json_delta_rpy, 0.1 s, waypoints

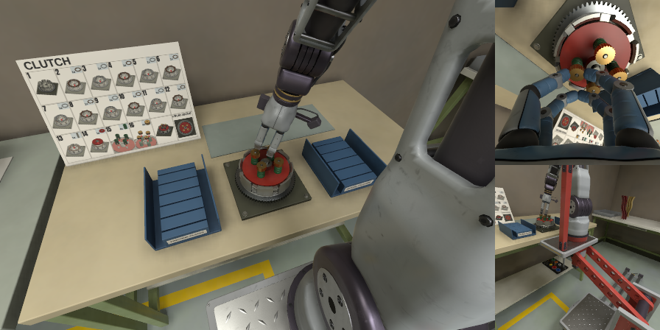R 663 -16 977, 14 17 -98, -78 63 0, 18, tips 18 -17 147, 18 16 146, -18 6 142, -18 -5 142. Base. Head -19 49. Camera 287 165 1374, 62 -21 -76, -32 -95 0

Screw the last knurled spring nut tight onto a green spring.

{"arm": {"position": {"x": 2.1, "y": -2.3, "z": -0.2}, "rotation": {"roll": 0.0, "pitch": 0.0, "yaw": -9.8}, "grip": 0.02, "thumb": {"thumb_x": 0.3, "thumb_y": 35.0, "thumb_z": -21.3}, "index": {"index_x": 0.0, "index_y": -45.1, "index_z": -32.2}, "middle": {"middle_x": 0.0, "middle_y": -32.5, "middle_z": -24.1}, "ring": {"ring_x": 0.0, "ring_y": 32.1, "ring_z": -23.2}}, "base": {"forward": 0.0, "left": 0.1, "turn_left": 0.0}, "head": {"pan": -0.3, "tilt": 0.0}}
